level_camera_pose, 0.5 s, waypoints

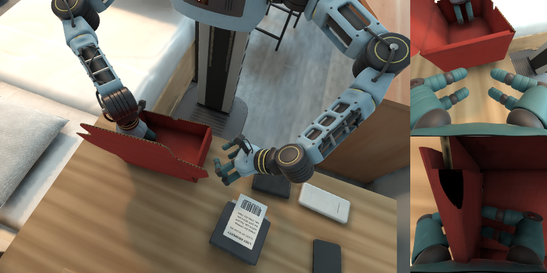R -191 707 336, -1 100 0, 95 1 -30, 4, tips 19 -11 107, 19 10 105, -19 10 105, -19 -11 107. L 67 628 254, -67 67 32, 51 10 86, 32, tips 19 24 109, 19 -24 109, -19 -24 109, -19 24 109. Base. Camera 699, 4 89 46, 100 -4 0
R452677334499600500595501470004t500500500i500500500m500500500r500500500 L517657314433567532551510586032t500500500i500500500m500500500r500500500 B500500500

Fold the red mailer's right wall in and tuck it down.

R452679334499600501595501470000t500504498i500496499m500496499r500506496 L519660313422558524530501595032i500499500
